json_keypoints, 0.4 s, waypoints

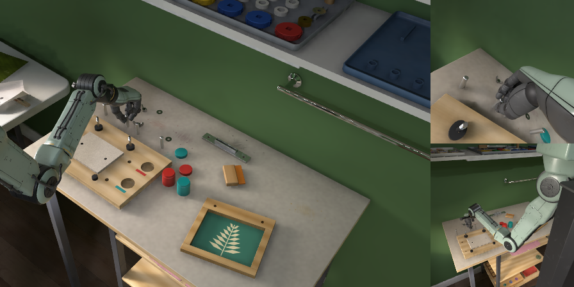R 623 325 54, 7 1 -100, 97 24 7, 6, tips 20 44 148, 30 71 151, 8 67 149, -13 51 68. Base. Camera 19 -813 1148, 48 54 -69, 77 -63 5
{"arm": {"points": [615.0, 323.4, 173.6, 610.4, 321.8, 53.0, 635.4, 327.9, 54.7], "thumb": [19.7, 44.0, 148.4], "index": [30.4, 71.1, 150.7], "middle": [8.0, 66.5, 149.1], "ring": [-13.5, 51.3, 67.6]}, "base": [0.0, 0.0, 0.000]}

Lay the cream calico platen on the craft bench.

{"arm": {"points": [615.3, 322.4, 200.3, 602.8, 319.5, 79.2, 643.7, 329.5, 82.1], "thumb": [19.7, 35.8, 148.4], "index": [30.4, 77.3, 149.7], "middle": [8.0, 77.5, 149.1], "ring": [-13.4, 49.0, 78.0]}, "base": [0.2, 0.0, 0.000]}
